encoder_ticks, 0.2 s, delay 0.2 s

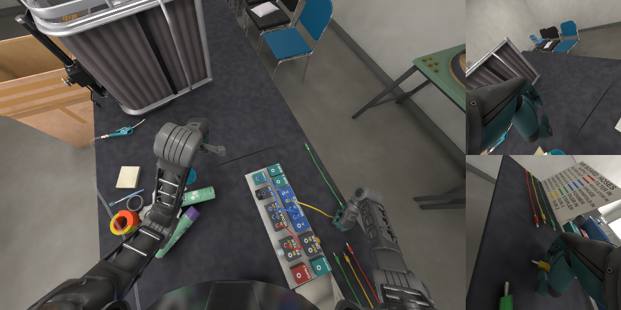R joints -12 37 7 66 46 -102 170, 197 -540 6, 4 15 -99, -96 28 0, 12, tips 17 28 107, 18 66 108, 6 44 74, -11 40 67. L joints 20 1 -27 131 -7 -115 23, 450 91 419, 0 0 -100, -100 0 0, 11, tips 18 -28 106, 18 -65 107, 6 -43 75, -10 -41 66. Torso joints 507. Base. Head 0 69. Camera 216 0 895, 36 0 -93, 0 -100 0
1916,2472,2133,2794,2574,885,3985,12,17,28,107,18,66,108,6,44,74,-11,40,67,2278,2061,1738,3537,1965,737,2314,11,18,-28,106,18,-65,107,6,-43,75,-10,-41,66,507,0,0,2048,2048,2830

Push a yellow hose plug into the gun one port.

1915,2472,2133,2796,2574,885,3986,7,17,33,107,18,61,108,6,44,75,-11,41,67,2278,2061,1738,3537,1966,737,2314,11,17,-28,106,18,-65,107,6,-43,75,-10,-41,66,507,0,0,2048,2048,2830
